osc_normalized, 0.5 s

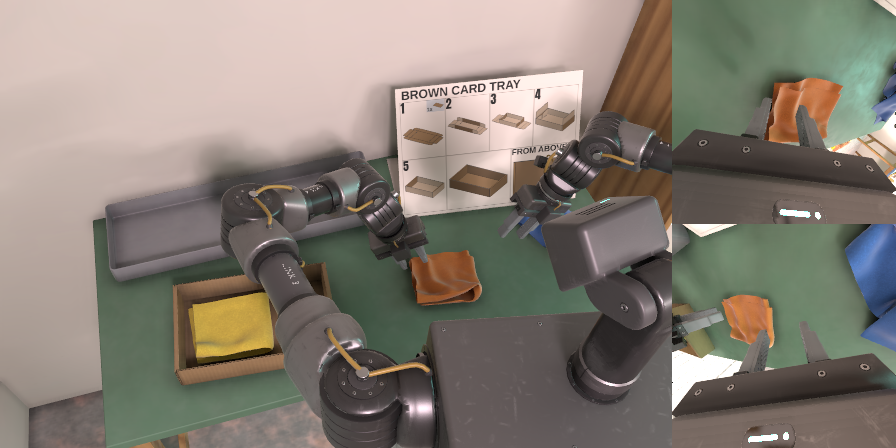R 565 -103 95, -6 43 -90, 19 -88 -43, 43. L 541 109 45, 3 -40 -92, 4 -92 40, 36. Base. Camera -242 295 1203, 61 -2 -79, -6 -100 -2

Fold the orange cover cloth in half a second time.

[0.000, 0.000, 0.000, 0.000, 0.000, 0.000, 0.22, 0.017, -0.074, -0.010, 0.378, 0.029, -0.026, 0.28, 0.000, 0.000, 0.000]
